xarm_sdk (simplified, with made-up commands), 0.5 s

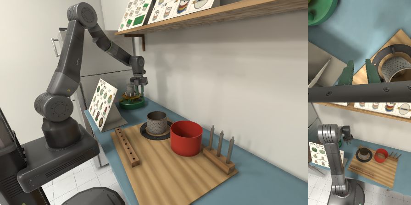R 566 26 193, 0 1 -100, 49 -87 0, 25. Base. Camera -14 -732 520, 63 67 -39, 72 -70 -4
arm.set_servo_cartesian([566.3, 26.1, 192.6, -179.7, -0.2, 29.5])
arm.set_gripper_position(190)
base.move(0.0, 0.0, 0.0)

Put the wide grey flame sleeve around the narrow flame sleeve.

arm.set_servo_cartesian([518.8, -87.6, 156.9, -180.0, 0.0, 29.5])
